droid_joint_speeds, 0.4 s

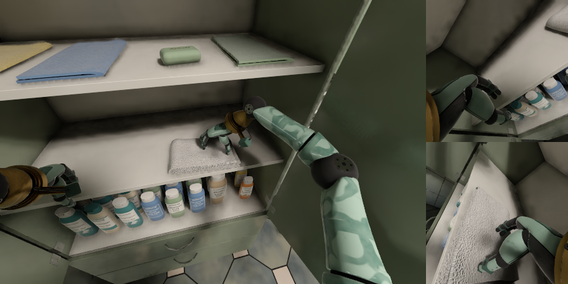R joints 108 31 83 60 -62 -65 -31, 515 -115 945, 5 -2 -100, 55 84 1, 70, tips 12 0 105, 18 82 106, 3 82 105. L joints 146 62 62 117 84 83 -116, 403 252 993, 5 6 -100, -97 -24 -6, 38, tips 13 -14 105, 18 -64 106, 4 -65 105. Torso joints 584. Camera 135 -16 1332, 72 -17 -67, -23 -97 0

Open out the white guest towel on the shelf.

[0.00, -0.12, 0.13, -0.53, 0.22, -0.43, -0.78, 0.34, 0.002, 0.022, 0.002, -0.002, -0.015, 0.001, 0.001, -0.010, -0.001, 0.00, 0.01, 0.00, 0.00, 0.00, 0.00, 0.00, 0.53, 0.000, 0.000, 0.000, 0.000, 0.000, 0.000, 0.000, 0.000, 0.000, 0.000]
